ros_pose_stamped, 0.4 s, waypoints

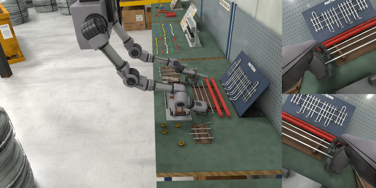R 644 -190 10, 25 25 -93, 97 1 26, 4, tips 16 33 109, 22 60 109, 5 43 74, -11 41 66, -27 38 60. L 644 188 9, 25 -26 -93, -97 0 -26, 4, tips 16 -32 108, 22 -60 109, 5 -43 74, -11 -40 66, -27 -38 60. Base. Camera 355 -1457 955, -6 85 -52, 100 3 -7
right_pose: {position: {x: 0.6438, y: -0.1905, z: 0.0103}, orientation: {x: 0.681, y: 0.709, z: 0.181, w: 0.002}}
right_gripper: {position: 0.0037}
right_thumb: {thumb_x: 0.0157, thumb_y: 0.0330, thumb_z: 0.1085}
right_index: {index_x: 0.0221, index_y: 0.0601, index_z: 0.1095}
right_middle: {middle_x: 0.0050, middle_y: 0.0434, middle_z: 0.0744}
right_ring: {ring_x: -0.0114, ring_y: 0.0406, ring_z: 0.0659}
right_little: {little_x: -0.0270, little_y: 0.0376, little_z: 0.0596}
left_pose: {position: {x: 0.6441, y: 0.1876, z: 0.0093}, orientation: {x: -0.685, y: 0.706, z: -0.181, w: 0.000}}
left_gripper: {position: 0.0043}
left_thumb: {thumb_x: 0.0156, thumb_y: -0.0324, thumb_z: 0.1085}
left_index: {index_x: 0.0221, index_y: -0.0601, index_z: 0.1093}
left_middle: {middle_x: 0.0050, middle_y: -0.0433, middle_z: 0.0740}
left_ring: {ring_x: -0.0113, ring_y: -0.0397, ring_z: 0.0658}
left_little: {little_x: -0.0270, little_y: -0.0376, little_z: 0.0598}
base: {forward: 0.0000, left: 0.0000, turn_left: 0.000}

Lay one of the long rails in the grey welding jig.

right_pose: {position: {x: 0.6436, y: -0.1904, z: 0.0109}, orientation: {x: 0.681, y: 0.709, z: 0.181, w: 0.002}}
right_gripper: {position: 0.0000}
right_thumb: {thumb_x: 0.0157, thumb_y: 0.0380, thumb_z: 0.1085}
right_index: {index_x: 0.0219, index_y: 0.0533, index_z: 0.1095}
right_middle: {middle_x: 0.0050, middle_y: 0.0434, middle_z: 0.0745}
right_ring: {ring_x: -0.0113, ring_y: 0.0406, ring_z: 0.0660}
right_little: {little_x: -0.0271, little_y: 0.0376, little_z: 0.0597}
left_pose: {position: {x: 0.6440, y: 0.1877, z: 0.0101}, orientation: {x: -0.686, y: 0.705, z: -0.180, w: 0.001}}
left_gripper: {position: 0.0000}
left_thumb: {thumb_x: 0.0156, thumb_y: -0.0369, thumb_z: 0.1084}
left_index: {index_x: 0.0217, index_y: -0.0516, index_z: 0.1094}
left_middle: {middle_x: 0.0050, middle_y: -0.0433, middle_z: 0.0744}
left_ring: {ring_x: -0.0114, ring_y: -0.0396, ring_z: 0.0658}
left_little: {little_x: -0.0270, little_y: -0.0376, little_z: 0.0588}
base: {forward: -0.0001, left: 0.0000, turn_left: 0.000}
